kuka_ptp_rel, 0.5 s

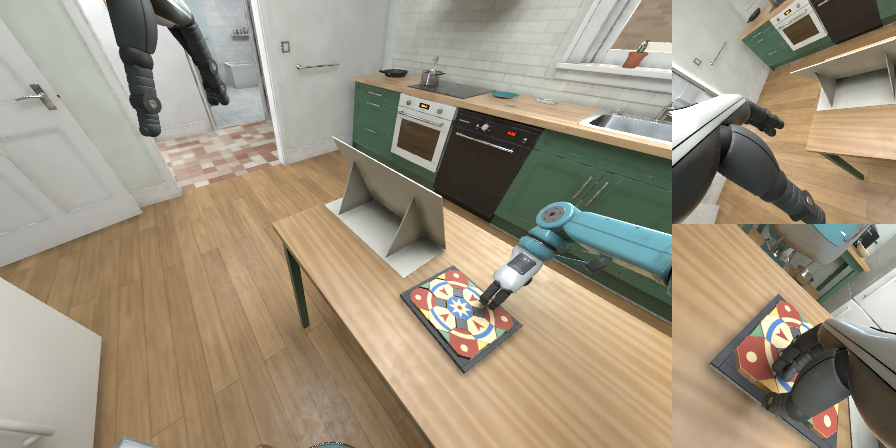R joints 90 35 -111 45 135 -89 -128, 510 -313 37, 0 0 -100, -63 78 0, 25, tips 15 27 124, 24 67 125, 6 66 125. L joints 122 50 -56 113 92 -116 61, 401 236 468, 0 0 -100, -100 0 0, 96, tips 15 12 123, 21 -106 124, 4 -106 125. Torso joints 298. Base. Camera 154 16 540, 73 14 -67, 19 -98 0

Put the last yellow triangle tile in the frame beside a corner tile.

R: PTP_REL {A1 3.26, A2 4.84, A3 0.63, A4 7.28, A5 -1.22, A6 -0.45, A7 3.02}
R: GRIP(41.6)
R: SET_thumb({thumb_x -0.1, thumb_y -9.4, thumb_z 0.0})
R: SET_index({index_x 0.0, index_y 9.7, index_z 0.2})
R: SET_middle({middle_x 0.6, middle_y 9.8, middle_z 0.0})
L: PTP_REL {A1 0.05, A2 -0.07, A3 -0.01, A4 0.02, A5 0.03, A6 -0.04, A7 0.09}
